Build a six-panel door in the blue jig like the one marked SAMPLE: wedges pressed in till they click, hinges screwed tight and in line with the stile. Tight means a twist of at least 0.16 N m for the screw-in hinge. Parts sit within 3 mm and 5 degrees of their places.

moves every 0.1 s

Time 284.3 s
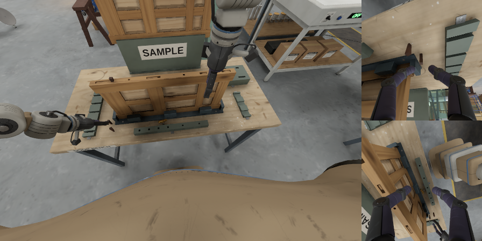C561 R524573324497600501477500403045t500469646i500530646e577490299 L403632321506587550401501512028t500522646i500478647e366539248

hold
hold
L502499499
hold
hold
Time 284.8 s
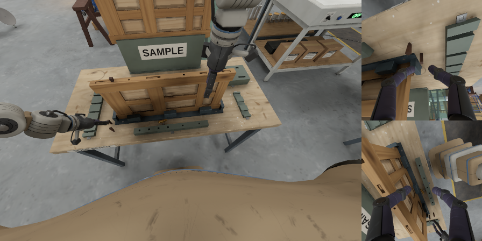C561 R524574324497600501477500403045t500469646i500530646e577490299 L404631321506587550401501512028t500522646i500478647e366539248

hold
L502508504
L503516509500499501500
L503518510
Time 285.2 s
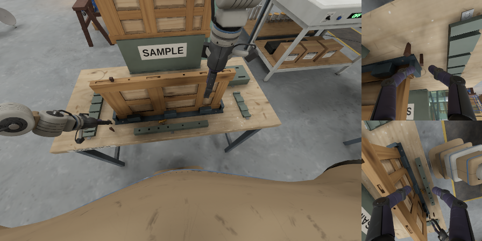C561 R524574324497600501477500403045t500469646i500530646e577490299 L404635324506587550401500511028t500522646i500478647e367541251

L502515508500499500500
L502513506e514506524
L501511504t500494500i500506500e514507522
L501507502
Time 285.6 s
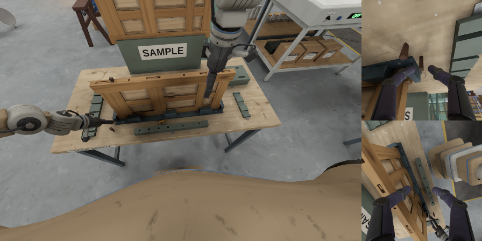C561 R524574324497600501477500403045t500469646i500530646e577490299 L404641327506587549401500510023t500520646i500480647e370543255

Lt500494500
L501500498t500494500i500506500
Lt500494500i500506500
Lt500494500i500506500
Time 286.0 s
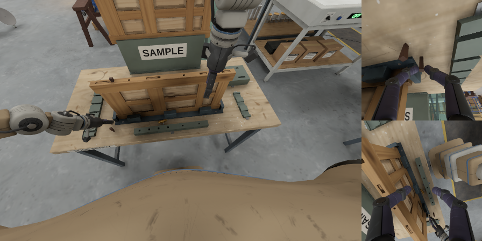C561 R524574324497600501477500403045t500469646i500530646e577490299 L404641327506587550401500510009t500512646i500487647e370544256

Lt500494500i500506500
Lt500495498i500508497
Lt500486492i500523488
Lt500477486i500535477
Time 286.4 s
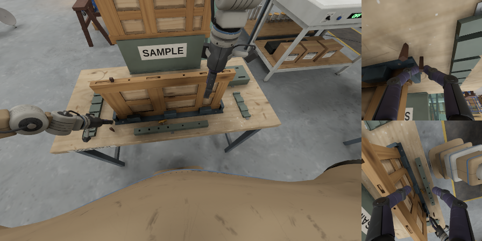C561 R524574324497600501477500403045t500469646i500530646e577490299 L404641327506587550401500510004t500510646i500489647e370544256

L502498498500501501500t500474484i500538474
L505485498498506501500
L511471498497512502500i500537475
L522461496496516502500
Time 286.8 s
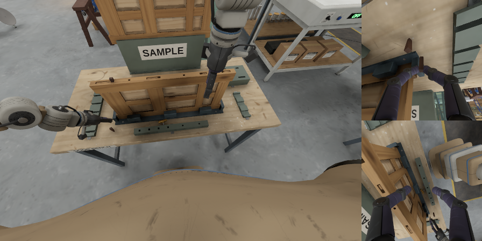C561 R524574324497600501477500403045t500469646i500530646e577490299 L408634327509588547402499521003t500509645i500489646e370541255

L534457494496519502500
L541455493496520502500
L544454493497521501500e518473527
L543455493497520501500
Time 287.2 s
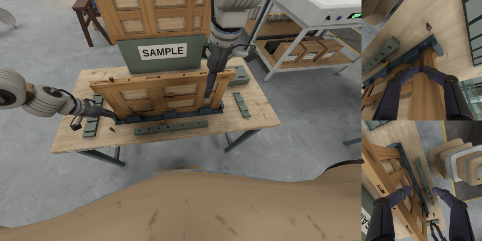C561 R524574324498600500477500403045t500469646i500530646e577490299 L424615324520590539412499548003t500509645i500489646e372530259

L542455494497521501500
L543455495497521500500
L544455497498520500500
L544455502499519499500
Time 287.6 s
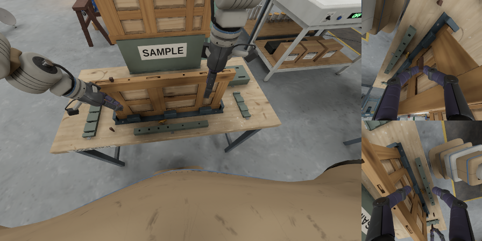C561 R524574324498600501477500403045t500469646i500530646e577490299 L441597324529591530429499571003t500509645i500489646e378519266

L545455507499519499500e534476527
L544457512499517499500e538476527
L543458517499515498500e543478527
L541461521500514498500
